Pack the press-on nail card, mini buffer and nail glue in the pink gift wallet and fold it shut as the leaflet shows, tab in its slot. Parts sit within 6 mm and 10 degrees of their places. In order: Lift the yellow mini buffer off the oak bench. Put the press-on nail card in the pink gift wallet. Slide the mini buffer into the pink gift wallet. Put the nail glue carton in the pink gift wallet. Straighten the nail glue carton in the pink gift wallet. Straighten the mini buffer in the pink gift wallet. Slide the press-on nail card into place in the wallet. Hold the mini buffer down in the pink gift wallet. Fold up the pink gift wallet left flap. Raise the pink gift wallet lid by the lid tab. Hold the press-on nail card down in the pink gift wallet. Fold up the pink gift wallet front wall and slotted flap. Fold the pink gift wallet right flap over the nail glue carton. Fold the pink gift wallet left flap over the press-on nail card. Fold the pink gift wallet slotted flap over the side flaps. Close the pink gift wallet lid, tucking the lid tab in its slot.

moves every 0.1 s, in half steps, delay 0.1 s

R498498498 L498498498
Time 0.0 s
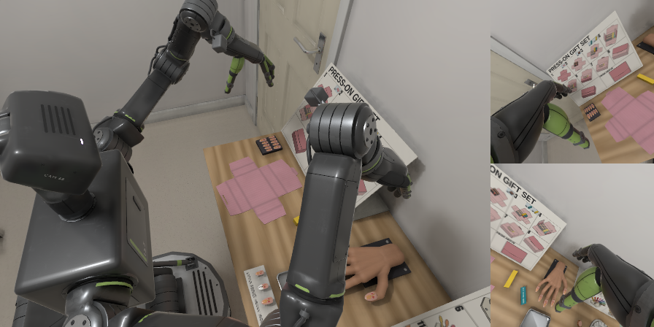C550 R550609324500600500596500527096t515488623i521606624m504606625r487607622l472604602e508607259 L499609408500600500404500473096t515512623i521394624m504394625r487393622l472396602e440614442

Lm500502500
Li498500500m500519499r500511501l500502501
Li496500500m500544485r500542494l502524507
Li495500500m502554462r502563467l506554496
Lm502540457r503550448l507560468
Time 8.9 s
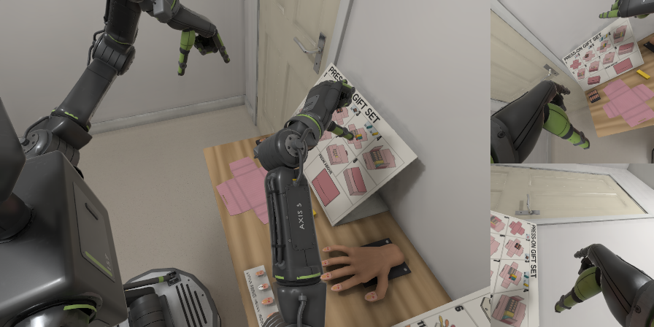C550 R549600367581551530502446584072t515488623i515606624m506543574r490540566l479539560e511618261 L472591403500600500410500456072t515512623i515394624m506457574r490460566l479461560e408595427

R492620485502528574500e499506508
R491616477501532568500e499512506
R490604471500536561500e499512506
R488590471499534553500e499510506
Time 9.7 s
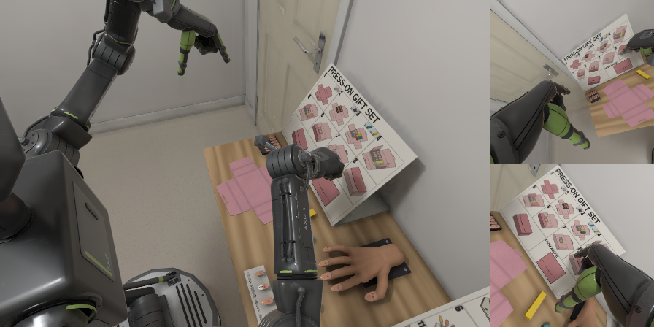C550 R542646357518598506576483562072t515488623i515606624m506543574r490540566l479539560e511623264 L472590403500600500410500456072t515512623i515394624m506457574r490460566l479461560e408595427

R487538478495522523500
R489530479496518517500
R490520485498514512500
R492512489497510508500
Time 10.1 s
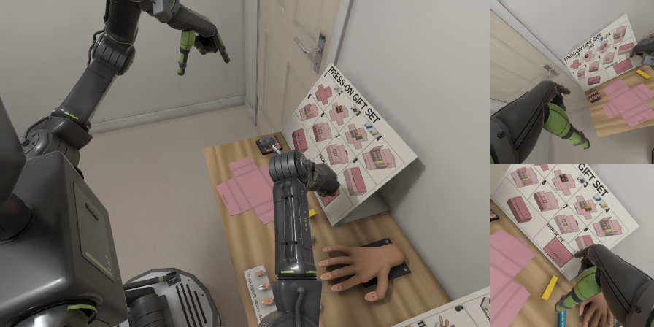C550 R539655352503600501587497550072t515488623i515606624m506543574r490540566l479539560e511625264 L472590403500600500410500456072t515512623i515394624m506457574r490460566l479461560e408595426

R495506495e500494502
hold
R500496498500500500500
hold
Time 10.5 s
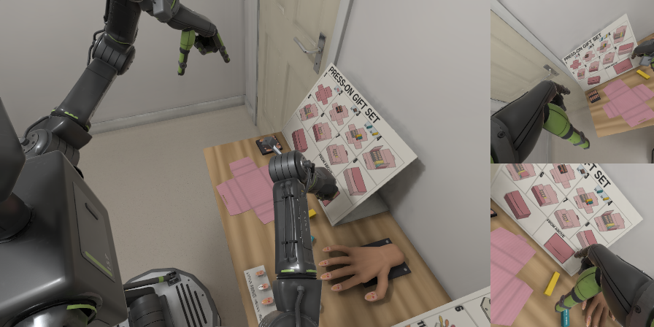C550 R538656351500600500588500547072t515488623i515606624m506543574r490540566l479539560e511624264 L472590403500600500410500456072t515512623i515394624m506457574r490460566l479461560e408595427

hold
R499498496
Rt500502501i500498501 Lt500498501i500502501
R500516498t500505501i500496501 L509524489500506500500t500495501i500504501e487504506
R500542498t500505501i500495501 L521560479500516500500t500495501i500505501e471510512
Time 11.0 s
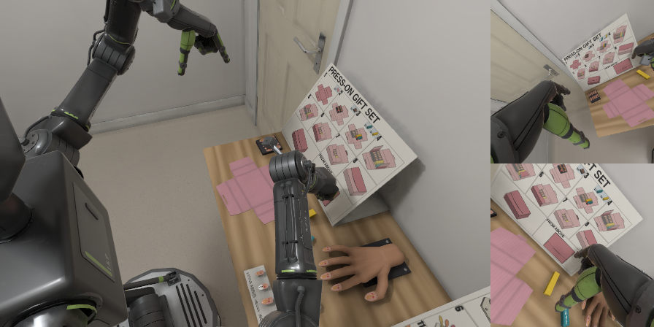C550 R539657351500600500588500547070t515489623i515604624m506543574r490540566l479539560e511624264 L472591403500600500410500457070t515511623i515396624m506457574r490460566l479461560e408595427

R499558496t500507501i500495501 L526582472500520500500t500495502i500503501e476524513
R497560496 L528590468500522500500t500499500i500498499e489540512
R497542496 L530592468500522500500t500498501i500499500l500500499e495546511
R498516498 L530588472500520498500t500493502i500505501m500500498r500499498l500500498e499546508
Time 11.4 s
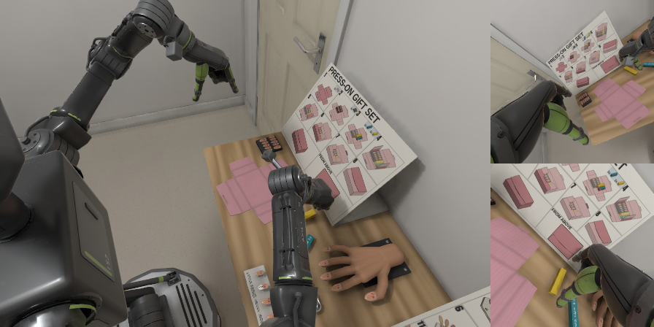C550 R539670351500600500588500547057t515497625i516593627m506543574r490540566l479539560e510631263 L480612397499600500404499473062t515507624i515403626m506457574r490460566l478461560e404603429

L531586474500520498500t500488503i500510502m500500497r500500497l501500497e505550505
L529586476500522500500t500490502m500500497r500500497e508554503
Ri500507498 L529588476500522500500t500507498i500493498m500500502r500500502l500500502
Rt500505501i500502500m500500499r500500499l500500499 L529590474500522498500t500505499i500495499m500500502r500500502l500500502
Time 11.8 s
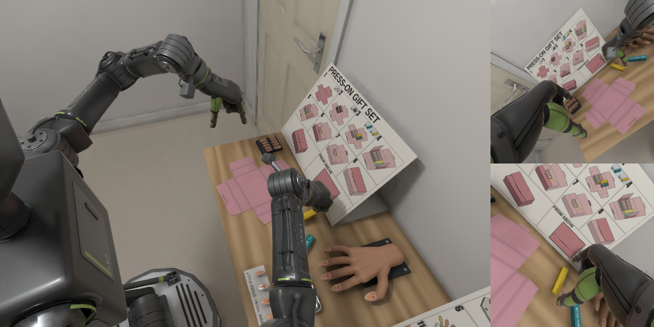C550 R538670351500600500588500547057t515497625i516593627m506543574r490540566l479539560e510631263 L486629392500600500401500487047t515496627i516411628m506457571r490460563l479461557e405611430

Rt499500500i500504498m500500501r500501500l501500500 L529588474500520498500t500499500i500501500m500500498r500499498l500499499
Rt500499500m500500501 L531586474500520500500t500492502i500507501r500500497l501500497
Rt500499500i500504499 L535584473500522500500r500500497l501500497
Rt500499500i499503500 L536586471500522498500m500500497r500500497l501500498
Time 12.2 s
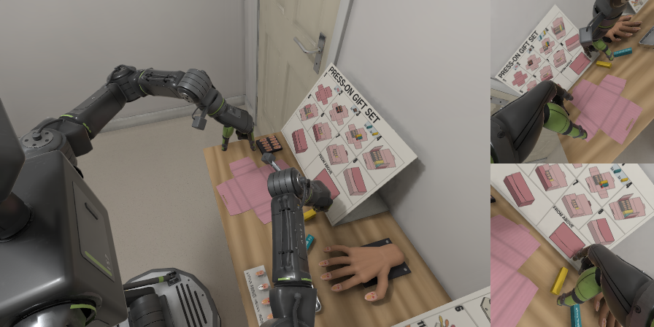C550 R538670351500600500588500547058t515497625i516597626m506543575r490541566l479539560e510631263 L493649387499600500400499503046t515497627i516415629m506457570r490460563l479461556e407621429

Ri499499500 L532588469500520498500t500498500m500500497l500500498
L528588470500520498500m500500497r500500497l500500498
L525584474500518498500m500500497r500500497l500500498e516536486
L520578481500516500500m500500497l500499498
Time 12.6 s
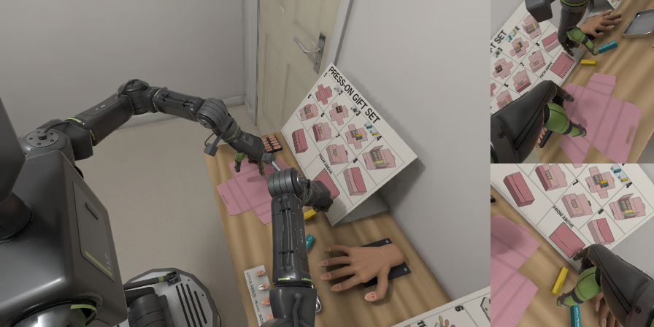C550 R538670351500600500588500547058t515497625i515597626m506543575r490541566l479539560e510631263 L500669381500600500402500519042t515494627i516417629m506457566r491460559l479460554e412631426

L513564488500510500500r499499498l500499498
L506552497m500499498
L500534498r500499499l500499499
L495520497m500499499r500499499l500499499
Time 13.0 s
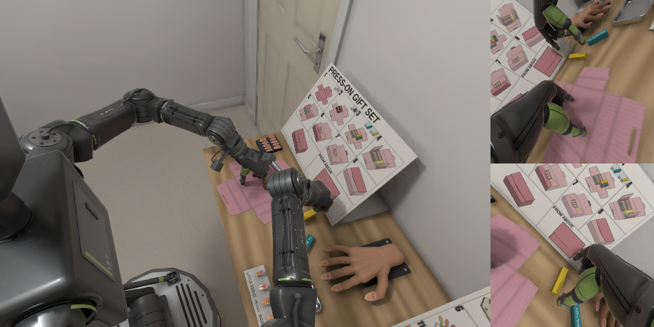C550 R539670351500600500588500547058t515497625i515597626m506543575r490541566l479539560e510631263 L503683379500600500403500525042t515494627i516417629m506456563r490459557l479459552e413637424

L487514494
R500500498500502502500 L479516493r500499499
L472518490r500499499
R500498500500500500500 L466518488
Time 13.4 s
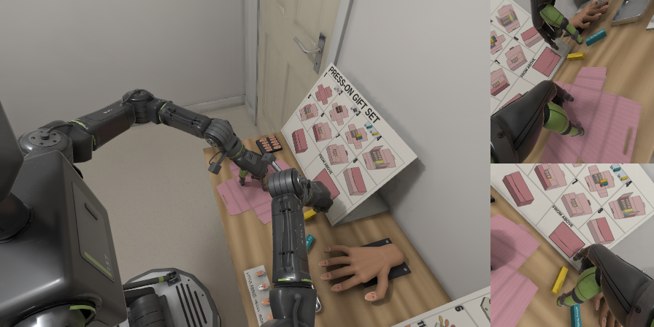C550 R538670351499600500589501546058t515497625i515597626m506543575r490541566l479539560e510631263 L501683378501600500403500525039t510490627i515416629m506455563r490458556l478458551e413638424

L464518487
L466516487
L466516487t506504500
L466514488
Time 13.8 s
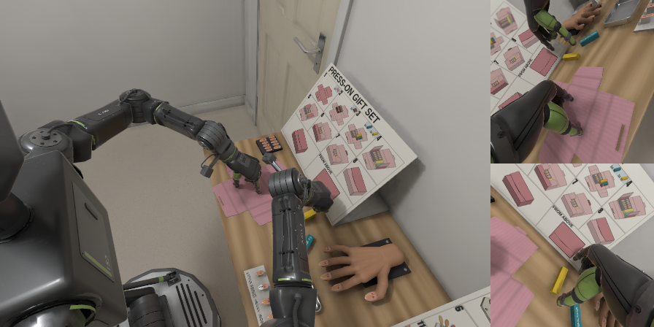C550 R539670351499600500589501546058t515497625i515597626m506543575r490541566l479539560e510631263 L496683376500600501403500526040t509490627i515416629m506455563r490457556l478458551e410638425

L473502492
L481482495
L494460503500496498500t503503500
L504446512500494498500t501514497i500486497m500501511r500502510l501502509e503470508
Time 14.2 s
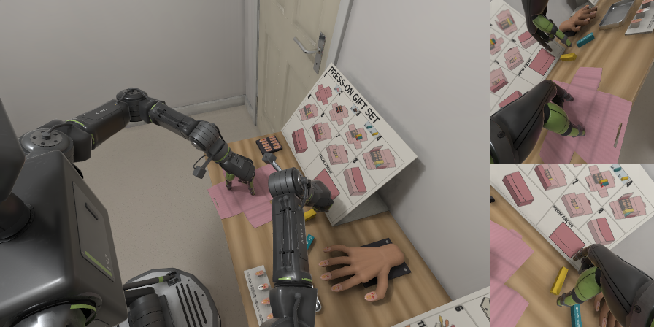C550 R539670351499600500589501546058t515497625i515597626m506543575r490541566l479539560e510631263 L492681375500600500403500525042t514493627i516416629m506455563r490457556l478458551e407638426

L519456534500486500500
L537474562500476500500t500510498i499486497m500500509
L545486579500472500500
L544492583500472500500r500500501
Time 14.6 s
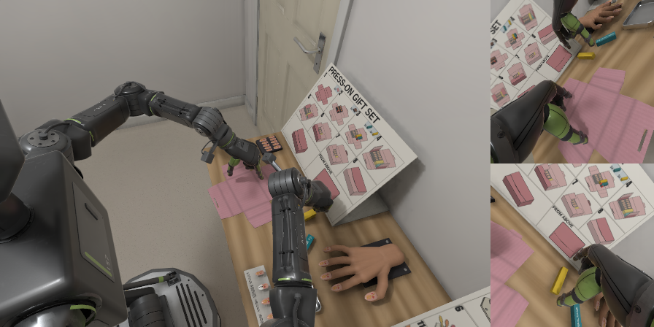C550 R539670351499600500589501546058t515497625i515597626m506543575r490541566l479539560e510631263 L498673385500600500401500512061t515506624i515404627m506456574r490459565l479461560e408633427

L542492585500470500500i500497499
L544490589502470498500
L547490591502470498500
L546492589502470500500
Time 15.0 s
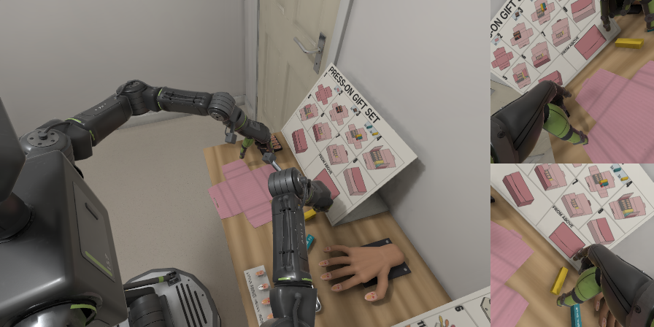C550 R539670351499600500589501546058t515497625i515597626m506543575r490541566l479539560e510631263 L507672405500600500401500489062t515506624i515403626m506456574r490460566l479460560e410632427

L548492586502470500500
L548490584502472498500e542488484
L532492556502480498500e529486490
L513494520e513496494
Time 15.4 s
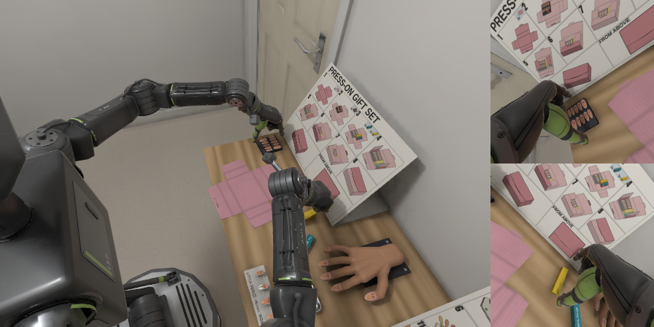C550 R539670351499600500589501546058t515497625i515597626m506543575r490541566l479539560e510631263 L517671424500600500405500468062t515506624i515404626m506456574r490460566l479460560e417630424

Le506502497
L498496498
L498498498500500500500
hold
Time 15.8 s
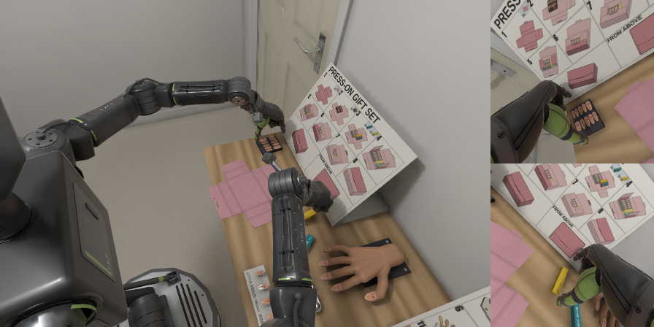C550 R538670351499600500589501546058t515497625i515597626m506543575r490541566l479539560e510631263 L518671425500600500406501467062t515506624i515404626m506456574r490460566l479460560e418630424

hold
R497496496
hold
hold
R500496498
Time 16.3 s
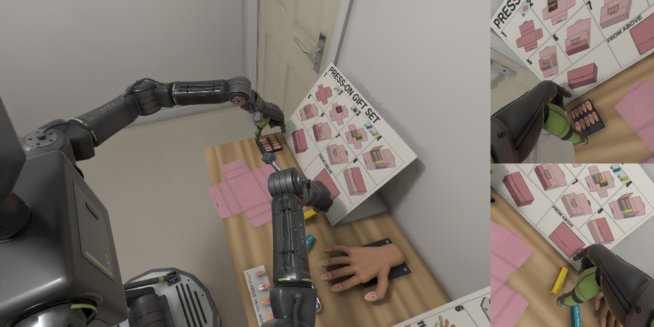C550 R538670351499600500589501546058t515497625i515597626m506543575r490541566l479539560e510631263 L518671425500600500406500467062t515506624i515404626m506456574r490460566l479460560e418630424

hold
R500504498 L500502500
R500526498 L500520500
R502544498 L498538500
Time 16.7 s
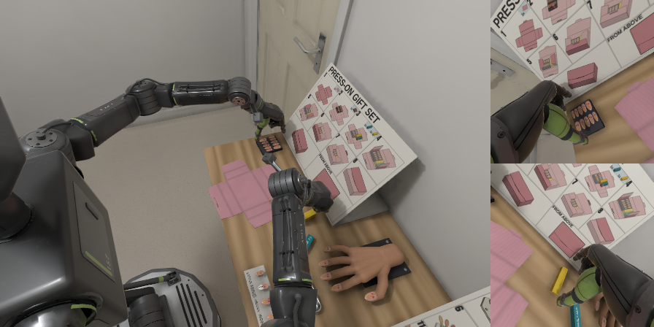C550 R539671351499600500589501546058t515497625i515597626m506543575r490541566l479539560e510631263 L518671425500600500406500467062t515506624i515404626m506456574r490460566l479460560e419630424

R502546498502502500500 L498544500500498500500
R502542498 L498540498
R502536498 L495534497
R500528498 L496526499
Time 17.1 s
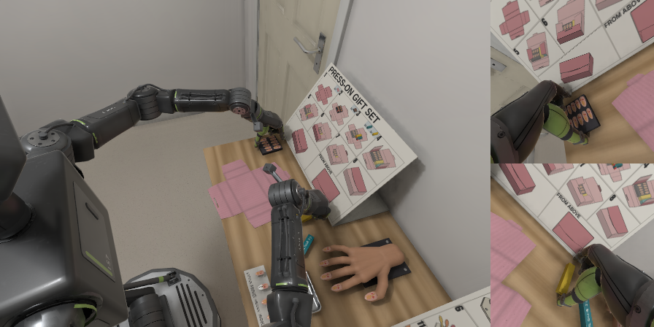C550 R539682351499600501589500546058t515497625i515597626m506543575r490541566l479539560e508637262 L518682425500600500406500466062t515506624i515404626m506456574r490460566l479460560e418635423

R498514498500500500500 L498514498
hold
R500498498t500501500i500498500 Li500495499
Rt501506501i501493501m500500498r500500498l500500499
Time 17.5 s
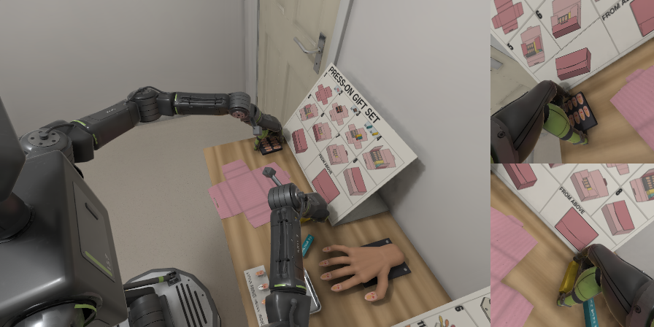C550 R539684351499600500589500546058t515497625i515597625m506543575r490541566l479539560e508638262 L518684426500600500406500466062t515506624i515403626m506456574r490460566l479460560e418636423

Rt501511501i501488501m500500497r500500497l500500497 Li500495498
Rm500500497 Li500499499
Rt500504500i500496501m500500497r500500497l501500497 L497496496i500501500
Ri500498500m500500497r500500497
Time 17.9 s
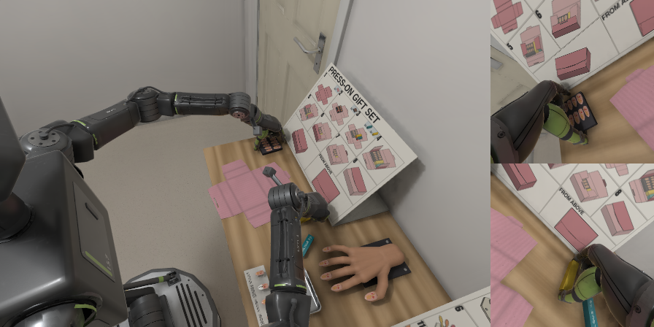C550 R539684351500600501589500546046t516505626i515588626m506543572r490541563l479539557e508638262 L518684425500600500406500466064t515506624i515399625m506456574r490460566l479460560e418636423

Rt500494499i500504499m500500497l500501498
Rm500500499r499501500l499501500 L500496498
Rt500493499i500507499m500500502r499500502l500500502
Rt499500500i500501500m500500503 Lt500497500i500502500
